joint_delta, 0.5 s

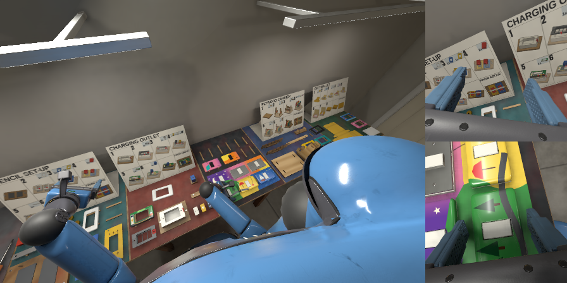R joints -22 -12 104 -35 -105 -73, 338 -245 29, 0 -60 -80, -100 0 0, 86. L joints 20 0 144 12 -88 134, 503 321 345, 83 8 -55, -25 -82 -51, 86. Torso joints 731. Base. Camera 101 -32 853, 58 -26 -77, -41 -91 0

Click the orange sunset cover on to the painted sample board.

R538523527486480438500 L499501499499501500500 B500500500
